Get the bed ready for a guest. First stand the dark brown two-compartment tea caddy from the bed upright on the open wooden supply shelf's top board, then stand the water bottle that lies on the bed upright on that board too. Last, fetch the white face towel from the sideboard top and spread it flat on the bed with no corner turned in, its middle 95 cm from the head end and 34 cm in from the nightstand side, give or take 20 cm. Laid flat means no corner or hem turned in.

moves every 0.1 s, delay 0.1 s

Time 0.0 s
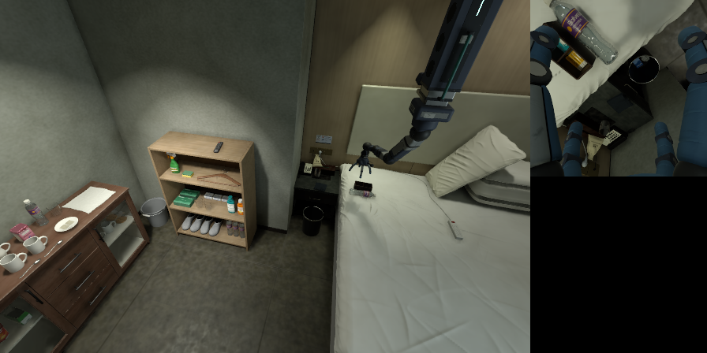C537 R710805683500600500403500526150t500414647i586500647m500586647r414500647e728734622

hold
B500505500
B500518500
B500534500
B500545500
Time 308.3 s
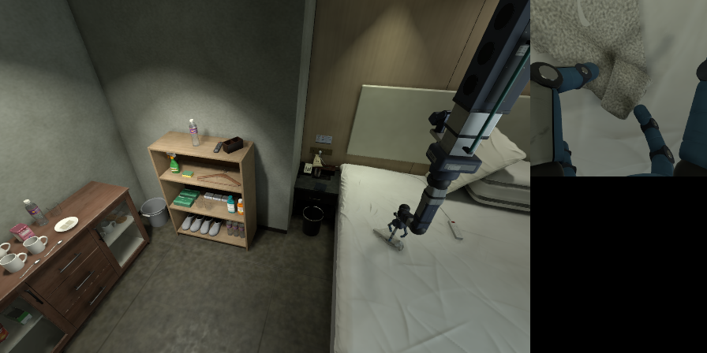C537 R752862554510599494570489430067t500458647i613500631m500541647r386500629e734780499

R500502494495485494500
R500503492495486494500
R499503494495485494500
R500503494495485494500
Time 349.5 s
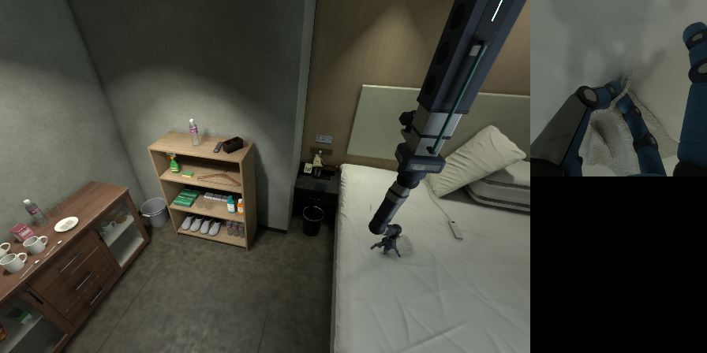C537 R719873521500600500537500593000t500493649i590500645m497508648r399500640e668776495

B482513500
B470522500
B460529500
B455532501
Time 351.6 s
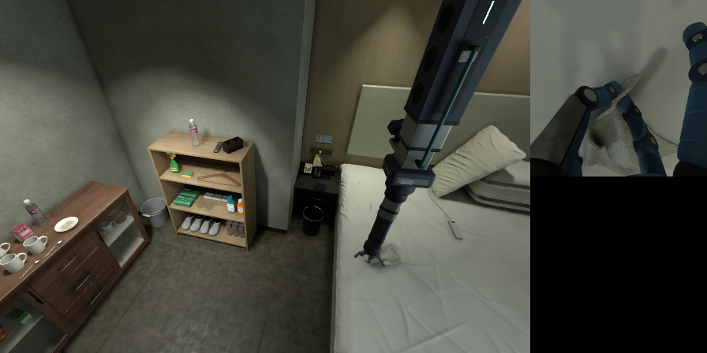C537 R681873505501600500545500589000t500493649i590500645m497508648r399500640e652776455

R476501523501506501500
R480502526501507501500
R484502528500507501500
R488501530500506501500
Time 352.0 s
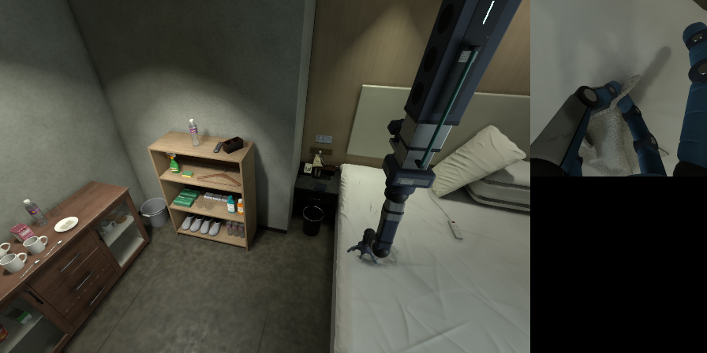C537 R671874515501600500553499585000t500493649i590500645m497508648r399500640e662778459

R490500532500506501500
R489499531500506501500
R488498530500506500500
R488497525500505500500
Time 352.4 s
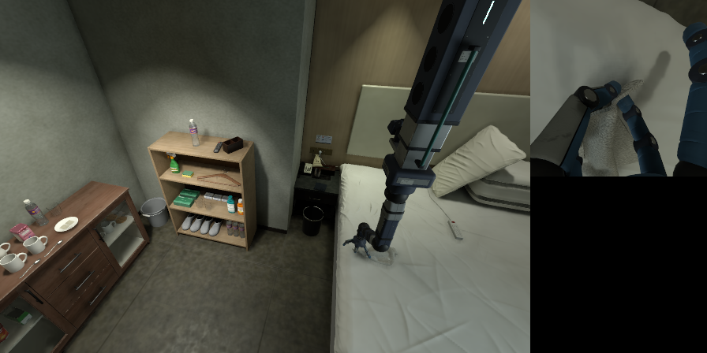C537 R666874529500600500561500579000t500493649i590500645m498508648r399500640e665780471

R490497519500504501500
R494499510
hold
R500500500
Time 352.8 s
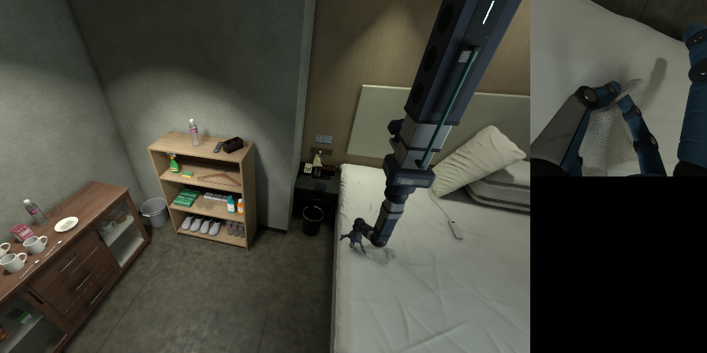C537 R663873536500600500564500576000t500493649i590500645m498508648r399500640e665780476

hold
hold
hold
hold
R500499500500507500500
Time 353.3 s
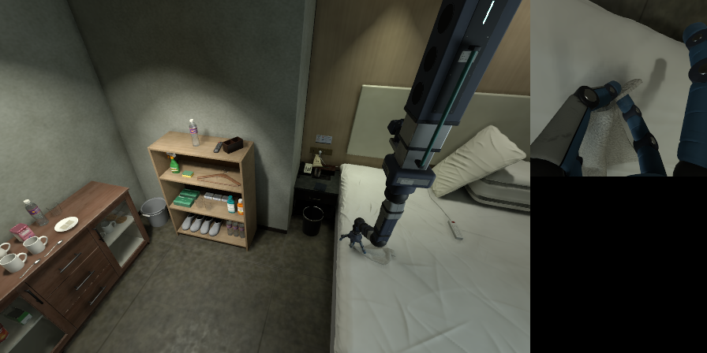C537 R663873536500600500564500577000t500493649i590500645m498508648r399500640e665780476

R500497500500515500500
R500496500500518500500
R500496500500518500500
R500497500500519500500
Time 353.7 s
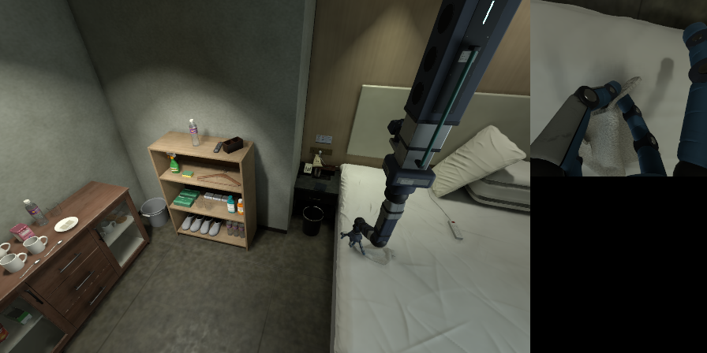C537 R663871536500600500581500558000t500493649i590500645m498508648r399500640e665780475

R500497500500519500500
R500497500500518500500
R500497500500515500500
R500498500500509500500
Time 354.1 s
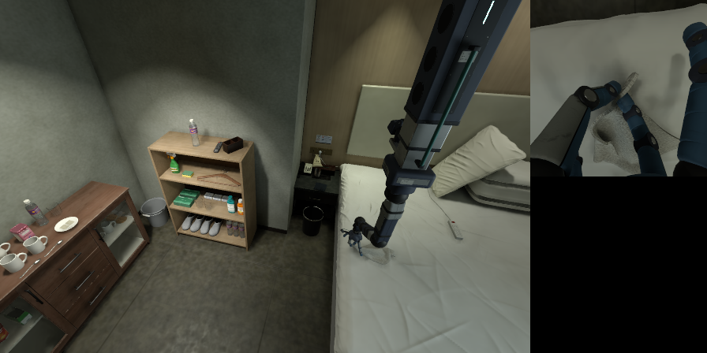C537 R663870536500600500594500535000t500493649i590500645m498508648r399500640e665780474

hold
hold
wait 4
R500502506500499500500
R500505513500498500500
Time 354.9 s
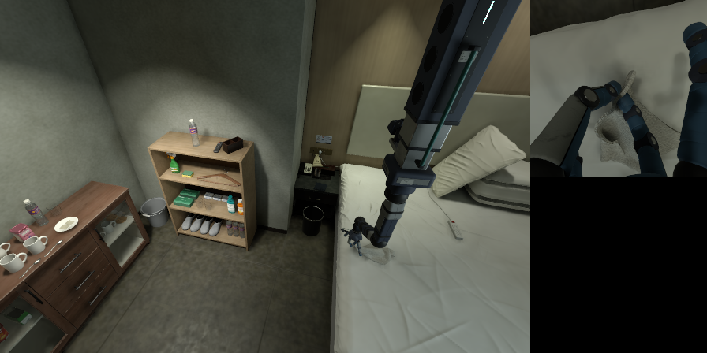C537 R663870536500600500595500532000t500493649i590500645m498508648r399500640e665780475

R499506518500497500500
R499505519500497500500
R500504518500497500500
R500504516500497500500
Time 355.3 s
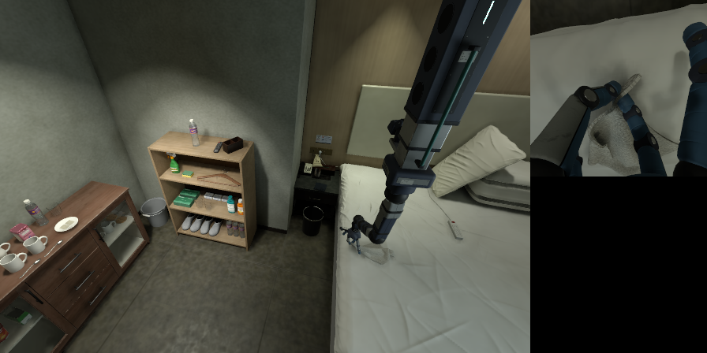C537 R663873543500600500593500537000t500493649i590500645m498508648r399500640e664780484

R500502509
hold
hold
hold
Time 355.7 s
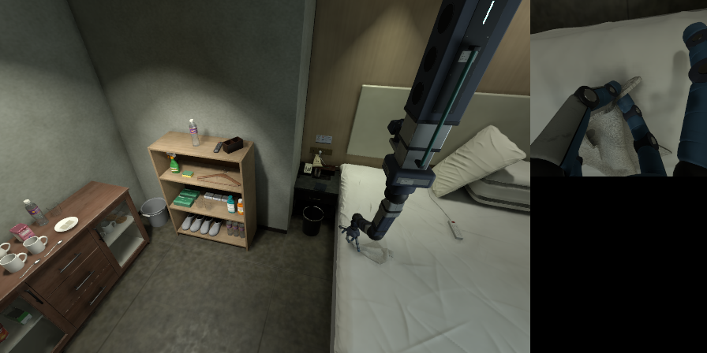C537 R663873547500600500592500538000t500493649i590500645m498508648r399500640e664780487

hold
B502502495
B506507487
B509512477
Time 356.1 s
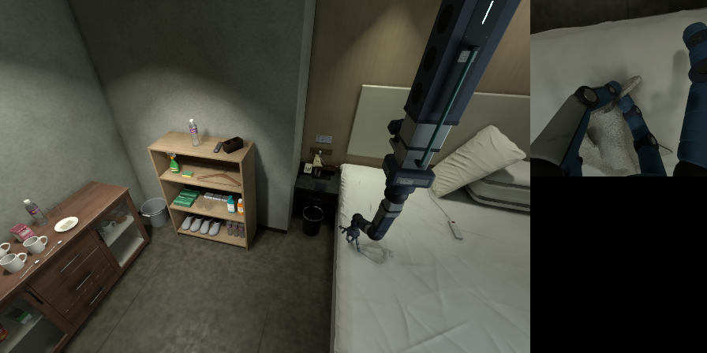C537 R663873548500600500593500537000t500493649i590500645m498508648r399500640e664780488

B513517468
B517521459
B520525451
B523528444
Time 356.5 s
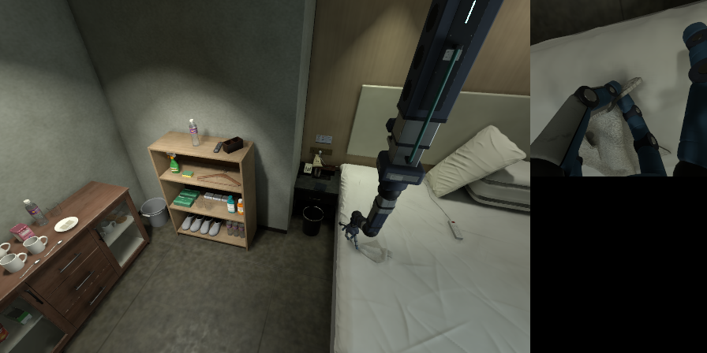C537 R664873556500600500597500525000t500493649i590500645m498508648r399500640e657780497

B526531438
B529534432
B531536427
B532538424
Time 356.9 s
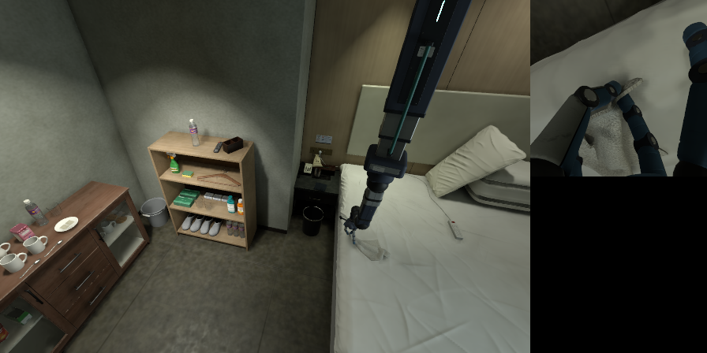C537 R668873570500600500600500505000t500493649i590500645m498508648r399500640e649780513

B533539421
B534540420
B534539420
B534539421
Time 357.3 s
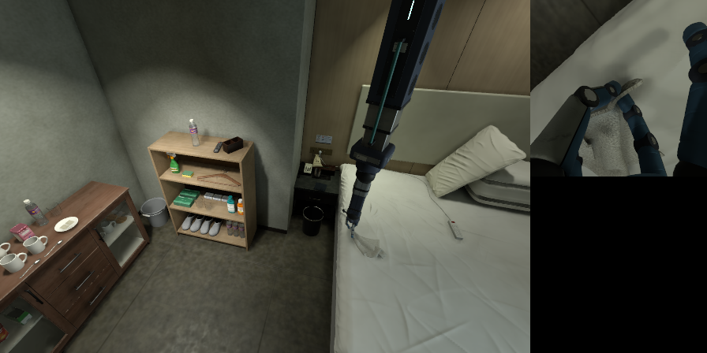C537 R675873585500600501598500481000t500493649i590500645m498508648r399500640e644780534

B533538423
R500500501 B531537426
B529534431
B527532436
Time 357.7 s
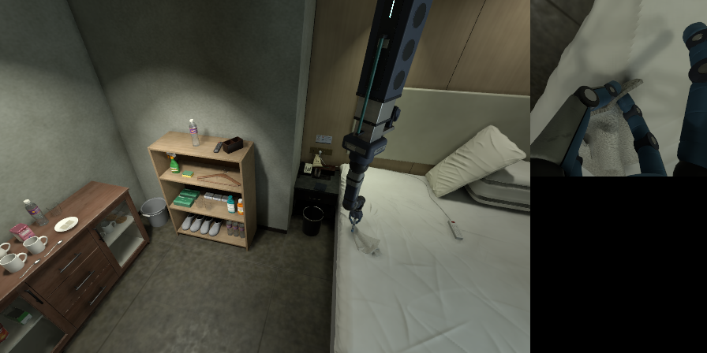C537 R686873596500600501591500459000t500493649i590500645m498508648r399500640e644780554

B524529442
B520526449
B517522458
B514517466
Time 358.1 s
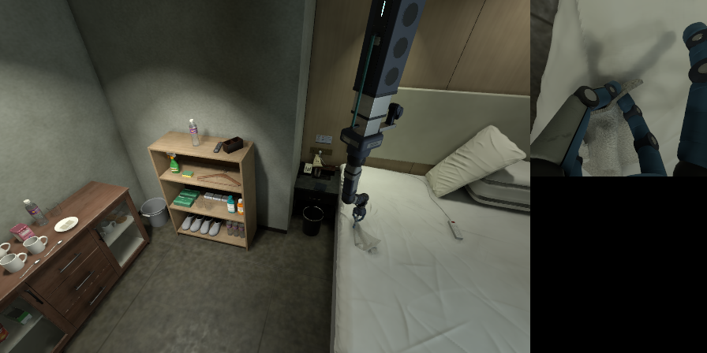C537 R695873603500600501583500445000t500493649i590500645m499508648r399500640e646780568

B510513474
B506508484
B503503493
hold
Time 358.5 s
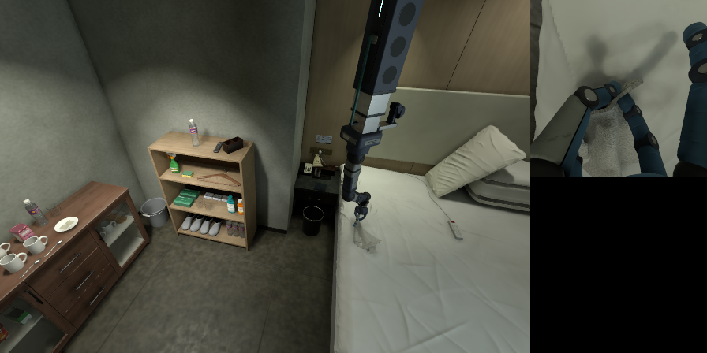C537 R698873605500600500580500440000t500493649i590500645m499508648r399500640e648780573

hold
hold
hold
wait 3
B504500500
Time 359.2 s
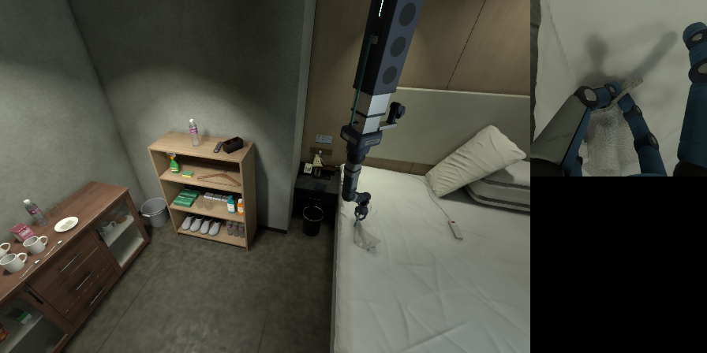C537 R698873604500600500580500440000t500493649i590500645m499508648r399500640e648780573

B516501500
B532503499
B544504499
B550504499
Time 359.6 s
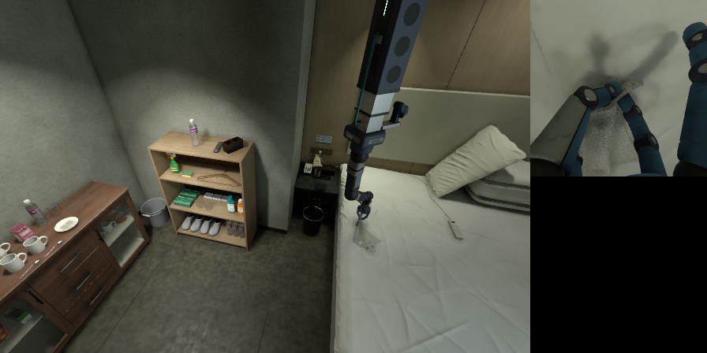C537 R709873610500600500580500440000t500493649i590500645m499508648r399500640e659780578

B549504499
B541503499
B526502500
B511500500
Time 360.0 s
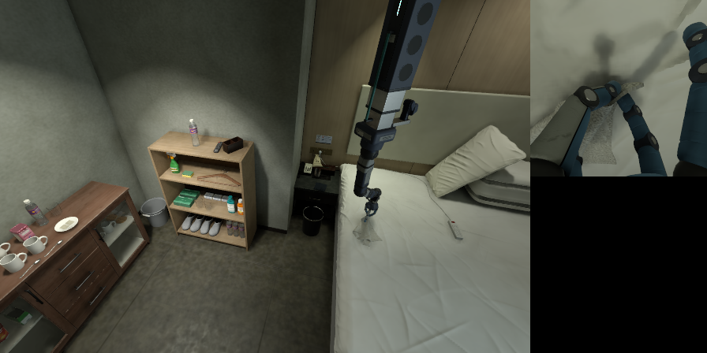C537 R726873618500600500580500440000t500493649i590500645m499508648r399500640e675780586

B509497500
B521493500
B537488500
B548485500
